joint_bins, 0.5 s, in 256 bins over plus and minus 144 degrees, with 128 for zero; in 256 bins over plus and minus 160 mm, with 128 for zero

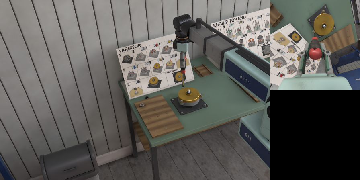R joints 84 92 104 104 0 -92 -52, 119 -664 226, 0 0 -100, 54 84 0, 31. Torso joints 673. Base. Camera 714 546 1120, -20 -76 -62, -94 33 -11

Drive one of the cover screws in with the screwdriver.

128 128 128 128 128 128 83 60 128 128 128 128
